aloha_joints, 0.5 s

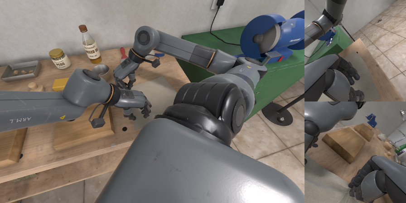R joints -35 66 33 118 -77 71 129, 364 -344 43, 1 2 -100, 62 78 2, 0, tips 14 39 124, 24 50 125, 6 52 126, -13 48 121. L joints 129 11 -116 102 20 28 76, 245 -250 46, -4 -4 -100, 64 76 -6, 25, tips 17 -27 124, 26 -69 125, 6 -67 125, -14 -67 122. Torso joints 599. Camera 85 -64 465, 28 -52 -81, -88 -48 0
[2.245, 0.197, -2.021, 1.785, 0.350, 0.486, 1.324, 0.26, 0.017, -0.027, 0.124, 0.026, -0.069, 0.125, 0.006, -0.067, 0.125, -0.014, -0.067, 0.122, -0.611, 1.148, 0.567, 2.055, -1.351, 1.232, 2.248, 0.00, 0.014, 0.039, 0.124, 0.024, 0.050, 0.125, 0.006, 0.052, 0.126, -0.013, 0.048, 0.121, 0.599]

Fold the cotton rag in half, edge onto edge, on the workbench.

[2.248, 0.177, -2.037, 1.731, 0.331, 0.558, 1.300, 0.46, 0.017, -0.017, 0.124, 0.026, -0.077, 0.125, 0.006, -0.077, 0.124, -0.015, -0.077, 0.121, -0.613, 1.143, 0.556, 2.054, -1.357, 1.224, 2.241, 0.00, 0.022, 0.077, 0.103, 0.022, 0.027, 0.113, 0.006, 0.039, 0.119, -0.012, 0.048, 0.120, 0.599]
